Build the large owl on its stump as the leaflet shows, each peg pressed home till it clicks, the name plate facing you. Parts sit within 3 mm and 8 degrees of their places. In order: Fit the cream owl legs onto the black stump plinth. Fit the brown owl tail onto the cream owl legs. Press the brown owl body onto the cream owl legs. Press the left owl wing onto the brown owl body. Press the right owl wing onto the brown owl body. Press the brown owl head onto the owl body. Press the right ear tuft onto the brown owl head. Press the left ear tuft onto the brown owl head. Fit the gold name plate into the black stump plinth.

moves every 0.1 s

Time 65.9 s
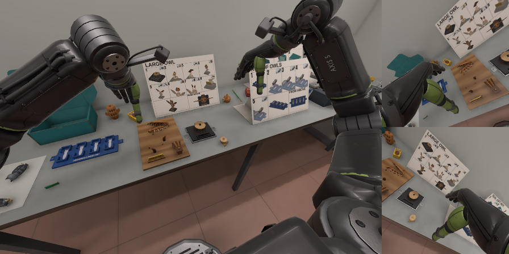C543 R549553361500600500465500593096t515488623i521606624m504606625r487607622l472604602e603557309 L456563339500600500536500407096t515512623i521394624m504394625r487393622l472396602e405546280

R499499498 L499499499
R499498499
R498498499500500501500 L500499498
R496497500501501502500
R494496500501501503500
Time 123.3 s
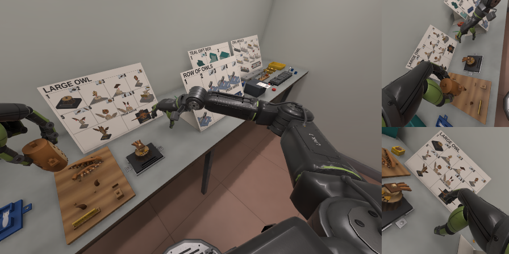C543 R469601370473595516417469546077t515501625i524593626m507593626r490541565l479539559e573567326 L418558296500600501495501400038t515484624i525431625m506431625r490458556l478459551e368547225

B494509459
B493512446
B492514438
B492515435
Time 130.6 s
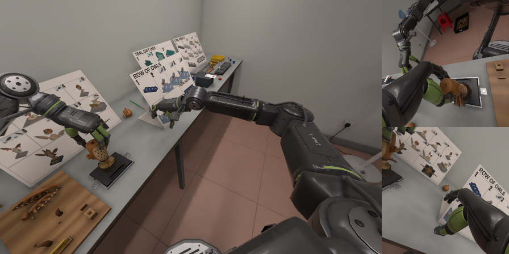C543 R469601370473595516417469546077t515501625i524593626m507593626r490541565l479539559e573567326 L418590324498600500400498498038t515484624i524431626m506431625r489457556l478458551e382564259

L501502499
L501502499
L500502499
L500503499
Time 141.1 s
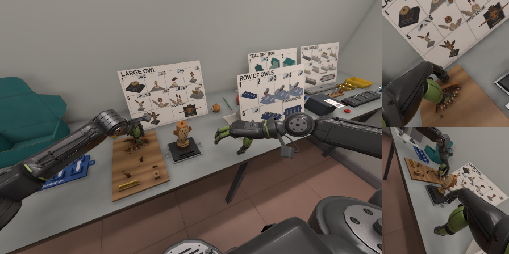C543 R536601332472595513413469538078t515501625i524593626m507593626r490541565l479539559e625551269 L441616357510599505523503403032t515477624i524430626m506430626r490460566l478461560e395576270

L500504498
hold
L499499499
Lt500496501i500506500m500506500
hold
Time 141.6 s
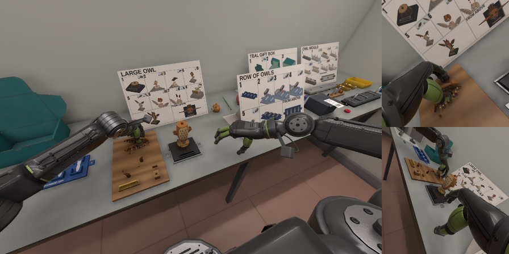C543 R536601332472595513413469538078t515501625i524593626m507593626r490541565l479539559e625551269 L441617357510599505523503403032t515477624i524430626m506430626r490460566l478461560e395577270

Lt500495500i500507500m500506500
Lt500494500i500507500m500506500
Lt500494500i500507500m500506500
Lt500495500i500507500m500506500
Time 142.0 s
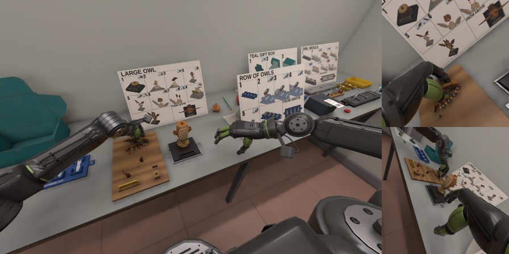C543 R536601332472595513413469538078t515501625i524593626m507593626r490541565l479539559e625551269 L441617357510599505523503403015t515469625i524440626m506440626r490460566l478461560e395577270

Lt500494499i500507499m500506499
Lt500494499i500507499m500506499
Lt500495500m500506500
Lt500500499i500501500m500501500
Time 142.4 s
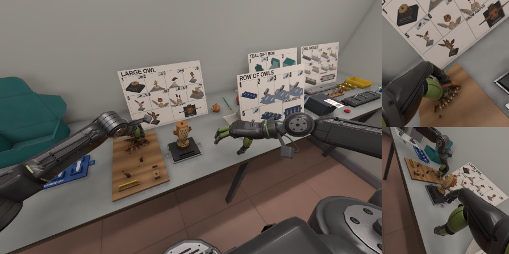C543 R536601332472595513413469538078t515501625i524593626m507593626r490541565l479539559e625551269 L441617357510599505523503403004t515465625i524447626m506446626r490460566l478461560e395577270

Lt501492497i499503498m500502498r500500499l501500499
Lt502484494i498506497m499505496r501500497l501500497
Lt502480492i497509496m499508495
Lt502482493r500500497l501500497
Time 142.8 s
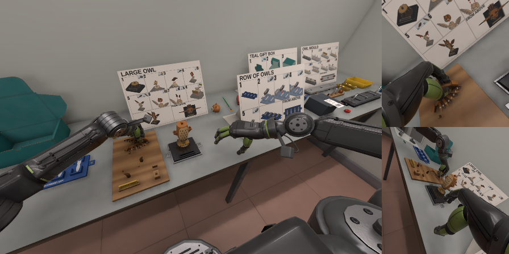C543 R536601332472595513413469538078t515501625i524593626m507593626r490541565l479539559e625551269 L441617357510599505523503403002t515463624i524447625m506446625r490460564l479461557e395577270

Lm500509496r500500497l501500497
Lt502483494i498510496r500500497
Lr500500497l500500498
L500497499r500500497l500500498
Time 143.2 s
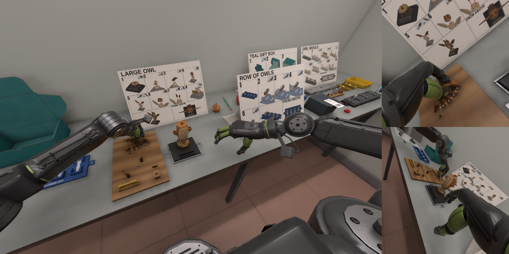C543 R536601332472595513413469538078t515501625i524593626m507593626r490541565l479539559e625551269 L441617357510599505523503403001t515463624i524447625m507446625r491460560l479461554e395577270

L501490499500500501500
L504480498500500502500r500499498l500499498
L513473495499498505500
L522469492497496508500
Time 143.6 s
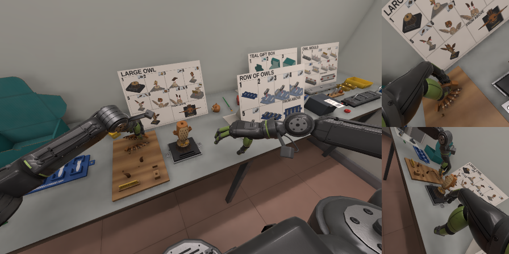C543 R536601332472595513413469538078t515501625i524593626m507593626r490541565l479539559e625551269 L444610356507600505524503403001t515463624i524447625m507446625r491460558l479460552e397573272

L531468490496495511500r499499499l500499499e527475526
L536469489496495514500e534471528
L539470489495494515500e544470529
L539471489494494514500r500499499l500499499e549470526
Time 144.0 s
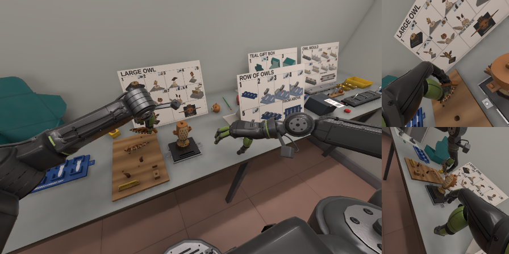C543 R536601332472595513413469538078t515501625i524593626m507593626r490541565l479539559e625551269 L458597352487599498531502405001t515463624i524447625m507446625r490459557l478459551e411561284

R499498498e500500499 L538471488494494514500e551461521
L536473488494494514500e552453514
L531477490494495511500i498509496r500498499e548461508
L525484492495496509500e543474504
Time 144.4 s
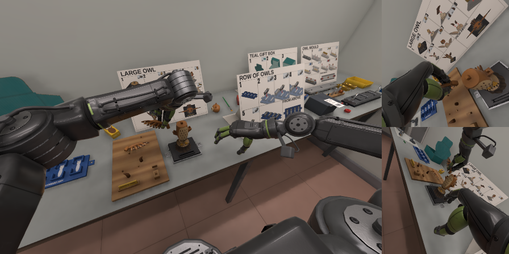C543 R535601332472595513413469538078t515501625i524593626m507593626r490541565l479539559e624550269 L473586347469594487539501408001t515463624i524447625m507446625r490458556l478458551e432544290

L517492494497497507500e533486502
L511498495498498504500e522495501
L506503497499500502500
L501506499
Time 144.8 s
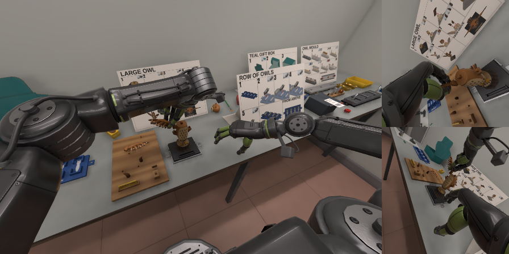C543 R535601332472595513413469538078t515501625i524593626m507593626r490541565l479539559e624550269 L479584345462591483542500409001t515463624i524448625m507446625r490457555l478458550e442540290

L499504499500500500500
hold
L500499499
hold
L499499499501500500500
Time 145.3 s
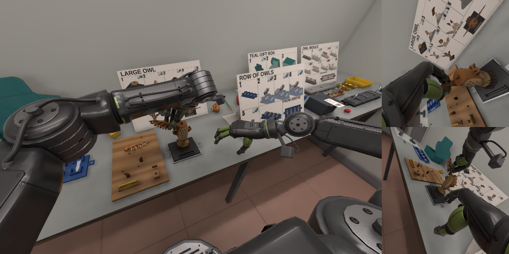C543 R535601332472595513413469538078t515501625i524593626m507593626r490541565l479539559e624550269 L479586345462591483542501409001t515463624i524448625m507446625r490457555l478458550e442541291

L499501498503499503500
L500502498504499505500t503482494i497508497m498509495
L500502498503499504500
hold
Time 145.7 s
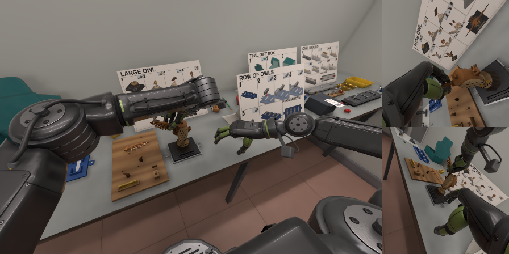C543 R535601332472595513413469538078t515501625i524593626m507593626r490541565l479539559e624550269 L478587345457589486543507410001t515463624i524446625m505446625r490457555l478458550e443542291

R499499499 L500501498
L500501498
L499501499
L499502499
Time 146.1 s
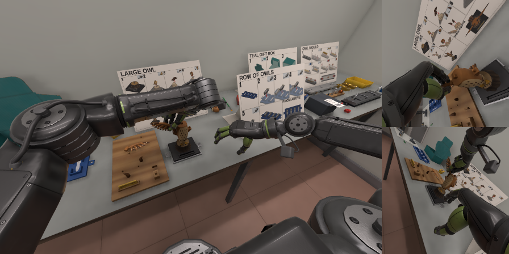C543 R535601332472595513413469538078t515501625i524593626m507593626r490541565l479539559e624550269 L479587345457589486543507410001t515463624i523446625m505446625r490457555l478458550e443542291

L499503499
L500503499
L500499499
L500498499
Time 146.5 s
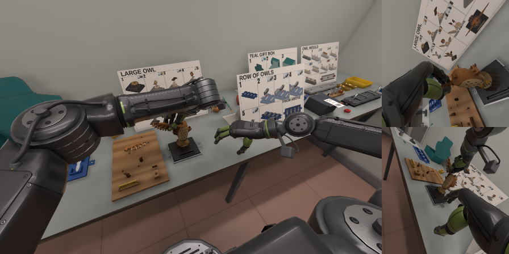C543 R535601332472595513413469538078t515501625i524593626m507593626r490541565l479539559e625550269 L479587345457589486543507410001t515463624i523447625m505446625r490457555l478458550e443542291

hold
hold
Lt502483493i498510496
hold
L499499499
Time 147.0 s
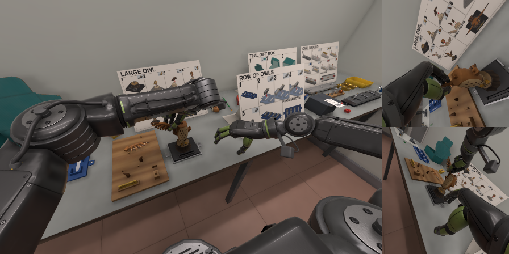C543 R535601332472595513413469538078t515501625i524593626m507593626r490541565l479539559e624550269 L479587345457589486543507410001t515463624i524447625m505446625r490457555l478458550e443542291

L499498499
L499497499500502500500
L499498498499505501500
L499499498498506501500
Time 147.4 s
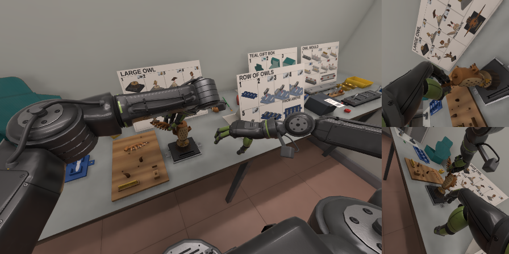C543 R535601332472595513413469538078t515501625i524593626m507593626r490541565l479539559e624550269 L478587345456589487539506408001t515463624i524447625m505446625r490457555l478458550e442542291

L499499498499503500500
L499500499
L499501499
L499501499
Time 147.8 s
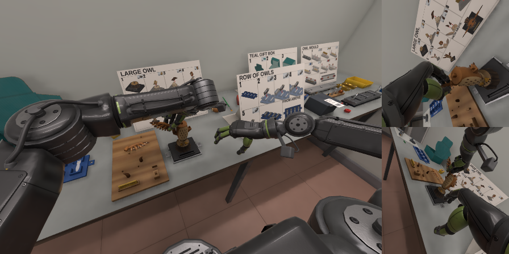C543 R535601332472595513413469538078t515501625i524593626m507593626r490541565l479539559e624550269 L478587345456589487537505407001t515463624i524447625m505446625r490457555l478458550e442542291

L499501499
L499502499t501483494
L499502499
L499502498
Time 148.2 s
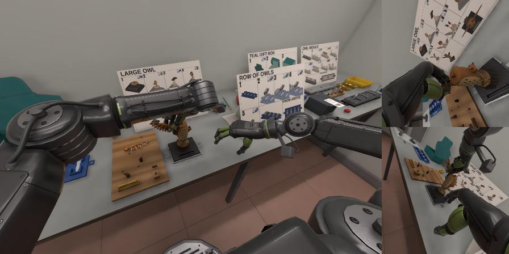C543 R535601332472595513413469538078t515501625i524593626m507593626r490541565l479539559e624550269 L478588345456589487537505407001t515463624i524447625m505446625r490457555l478458550e442542291

L499502498
L499502499
L499502499
L499502499
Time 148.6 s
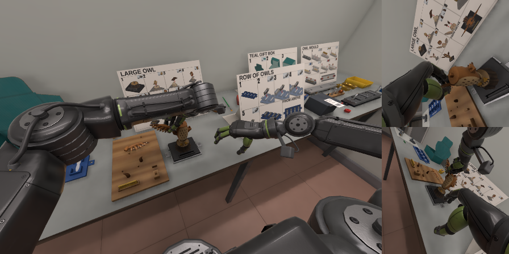C543 R535601332472595513413469538078t515501625i524593626m507593626r490541565l479539559e624550269 L478590345456589487537506407001t515463624i523447625m505446625r490457555l478458550e441543291

L499502499
hold
hold
hold
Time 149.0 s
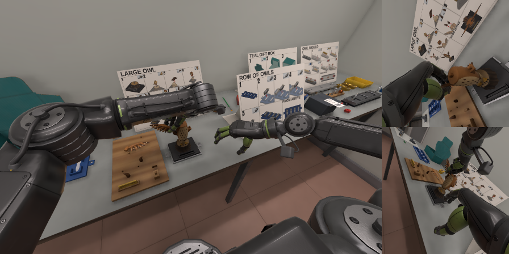C543 R535601332472595513413469538078t515501625i524593626m507593626r490541565l479539559e624550269 L478590345456589488537506407001t514463624i523447625m505446625r490457555l478458550e441543291

Rt500498500i499502500m499495499
Rt500495500i496506500m498476491 L499501498
Rt500491499i494510499m499456470
Rt500490498i493509498m501459455
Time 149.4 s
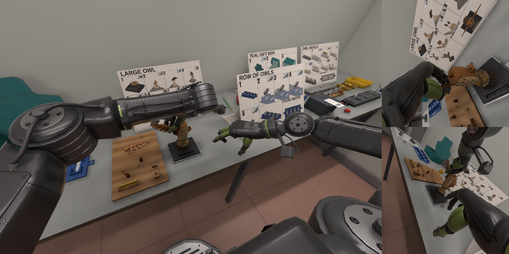C543 R535601332472595513413469538071t515494624i519602625m504556606r490541565l479539559e624550269 L478590345456589488537506407001t514463624i523447625m505446625r490457555l478458550e441543291

Rm502477460
hold
Rt500498500i499502499
Rm500500498
